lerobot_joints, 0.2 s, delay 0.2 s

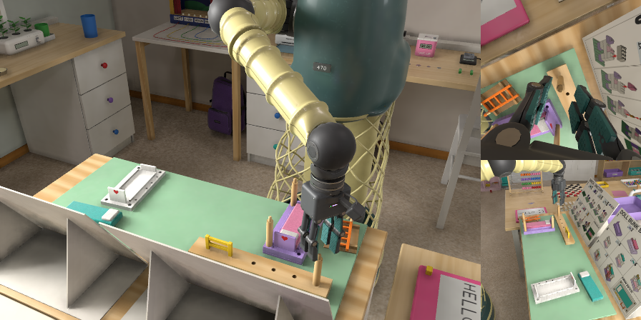R joints 105 -8 59 58 121 72 2, 852 247 146, 0 0 -100, 81 -59 0, 40. Torso joints 604. Camera 1536 445 774, -74 -42 -52, -49 87 -1
{"j1.pos": 104.9, "j2.pos": -7.7, "j3.pos": 59.3, "j4.pos": 57.8, "j5.pos": 121.2, "j6.pos": 72.1, "j7.pos": 2.3, "grip.pos": 36, "t1.pos": 604.4}

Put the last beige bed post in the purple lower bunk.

{"j1.pos": 103.9, "j2.pos": -8.0, "j3.pos": 59.0, "j4.pos": 57.3, "j5.pos": 120.7, "j6.pos": 71.5, "j7.pos": 2.3, "grip.pos": 36, "t1.pos": 604.4}
